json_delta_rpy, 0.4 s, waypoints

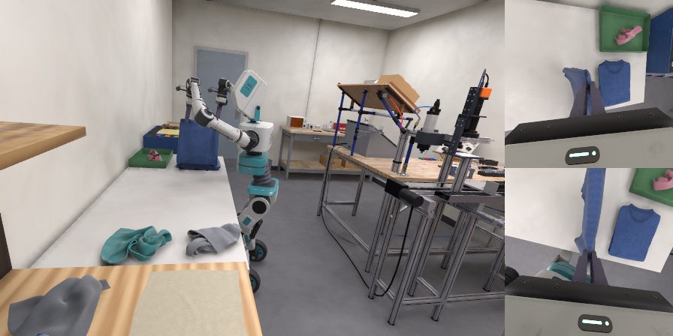R 313 57 1233, 12 4 -99, 45 -89 2, 8. L 489 160 1232, 27 -22 -94, 41 -85 31, 8. Base. Camera -230 1749 1455, 15 -95 -29, -98 -18 9

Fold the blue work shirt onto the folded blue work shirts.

{"right": {"position": {"x": -0.3, "y": 0.9, "z": -0.1}, "rotation": {"roll": 0.1, "pitch": -0.5, "yaw": 0.0}, "grip": 0.04}, "left": {"position": {"x": 0.4, "y": 0.7, "z": 0.2}, "rotation": {"roll": -0.1, "pitch": -0.2, "yaw": 0.1}, "grip": 0.03}}
